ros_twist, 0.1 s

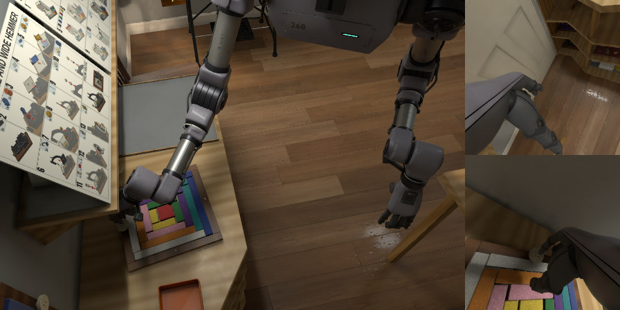R 496 -441 864, -3 10 -99, 27 -96 -10, 31, tips 15 15 124, 23 79 126, 5 43 74, -11 40 66, -27 38 59. L 223 299 916, -38 0 -92, -92 -1 38, 96, tips 15 12 123, 26 -105 124, 5 -106 125, -16 -106 122, -40 -102 103. Base. Camera 823 38 1881, -53 -20 -82, -33 95 -3

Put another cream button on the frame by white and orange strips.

right_twist: {linear: {x: -0.056, y: 0.007, z: 0.005}, angular: {x: -0.04, y: -0.03, z: -0.09}}
right_gripper: {position: 0.031}
right_thumb: {thumb_x: 0.000, thumb_y: 0.000, thumb_z: 0.000}
right_index: {index_x: 0.000, index_y: 0.000, index_z: 0.000}
right_middle: {middle_x: 0.000, middle_y: 0.000, middle_z: 0.000}
right_ring: {ring_x: 0.000, ring_y: 0.000, ring_z: 0.000}
right_little: {little_x: 0.000, little_y: 0.000, little_z: 0.000}
left_twist: {linear: {x: 0.000, y: 0.000, z: 0.000}, angular: {x: 0.00, y: 0.00, z: 0.00}}
left_gripper: {position: 0.096}
left_thumb: {thumb_x: 0.000, thumb_y: 0.000, thumb_z: 0.000}
left_index: {index_x: 0.000, index_y: 0.000, index_z: 0.000}
left_middle: {middle_x: 0.000, middle_y: 0.000, middle_z: 0.000}
left_ring: {ring_x: 0.000, ring_y: 0.000, ring_z: 0.000}
left_little: {little_x: 0.000, little_y: 0.000, little_z: 0.000}
cmd_vel: {linear: {x: 0.000, y: 0.000}, angular: {z: 0.00}}
